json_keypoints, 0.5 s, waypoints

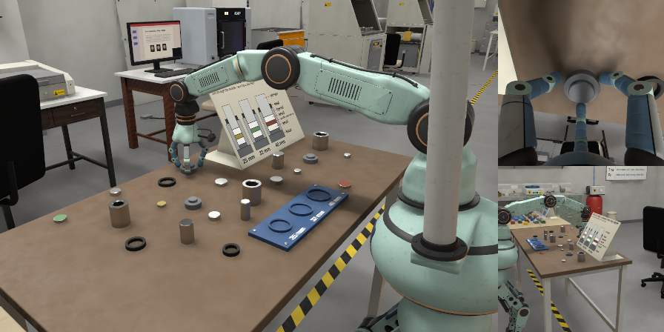R 683 64 19, 4 -2 -100, 31 95 -1, 64, tips 0 -41 146, 34 20 146, -35 20 146. Base. Camera -170 868 511, 55 -73 -39, -80 -60 0
{"arm": {"points": [678.7, 66.5, 139.0, 670.2, 23.7, 19.6, 696.6, 103.6, 18.7], "thumb": [0.0, -40.6, 146.4], "index": [34.5, 19.8, 146.2], "middle": [-34.5, 19.8, 146.2]}, "base": [0.0, 0.0, 0.000]}

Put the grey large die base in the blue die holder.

{"arm": {"points": [678.7, 66.4, 139.0, 677.6, 46.1, 19.3, 689.2, 81.1, 19.0], "thumb": [0.0, -17.2, 140.8], "index": [9.9, 5.9, 137.5], "middle": [-9.2, 4.5, 137.4]}, "base": [-0.1, -0.3, 0.000]}
